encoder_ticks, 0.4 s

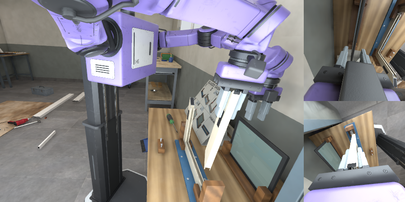R joints 113 51 70 106 -40 -103 -22, 473 -202 337, -8 4 -100, -96 -27 6, 22. L joints 100 5 63 58 -41 -88 7, 601 26 254, 0 0 -100, -91 -41 0, 40. Torso joints 837. Base. Camera 429 -604 496, -35 86 -37, 92 40 5
3330,2633,2844,3259,1594,878,1799,22,3189,2108,2769,2709,1579,1044,2130,40,837,0,0,2048

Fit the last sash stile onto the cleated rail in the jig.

3328,2653,2853,3302,1520,890,1727,0,3189,2109,2769,2710,1578,1045,2130,40,837,0,0,2048
